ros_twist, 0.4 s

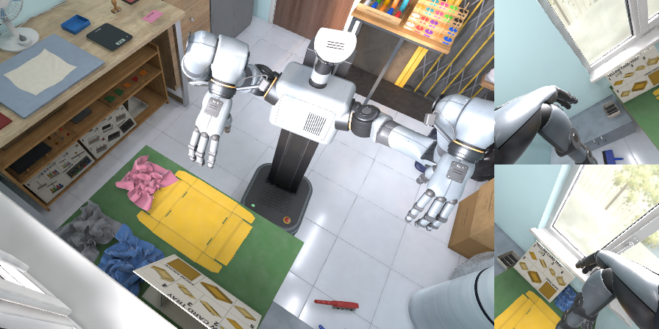R 573 -156 643, 0 0 -100, 100 0 0, 96, tips 17 -13 122, 29 106 123, 6 107 125, -18 107 121. L 498 346 646, 0 0 -100, -100 0 0, 96, tips 17 13 122, 29 -106 123, 6 -107 125, -18 -107 121. Base. Camera 977 53 1274, -51 -16 -84, -41 91 8

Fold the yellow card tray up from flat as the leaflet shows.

right_twist: {linear: {x: 0.000, y: 0.001, z: 0.000}, angular: {x: 0.00, y: 0.00, z: 0.00}}
right_gripper: {position: 0.096}
right_thumb: {thumb_x: 0.000, thumb_y: 0.000, thumb_z: 0.000}
right_index: {index_x: 0.000, index_y: 0.000, index_z: 0.000}
right_middle: {middle_x: 0.000, middle_y: 0.000, middle_z: 0.000}
right_ring: {ring_x: 0.000, ring_y: 0.000, ring_z: 0.000}
left_twist: {linear: {x: 0.000, y: 0.000, z: 0.000}, angular: {x: 0.00, y: 0.00, z: 0.00}}
left_gripper: {position: 0.096}
left_thumb: {thumb_x: 0.000, thumb_y: 0.000, thumb_z: 0.000}
left_index: {index_x: 0.000, index_y: 0.000, index_z: 0.000}
left_middle: {middle_x: 0.000, middle_y: 0.000, middle_z: 0.000}
left_ring: {ring_x: 0.000, ring_y: 0.000, ring_z: 0.000}
cmd_vel: {linear: {x: 0.000, y: 0.000}, angular: {z: -0.329}}
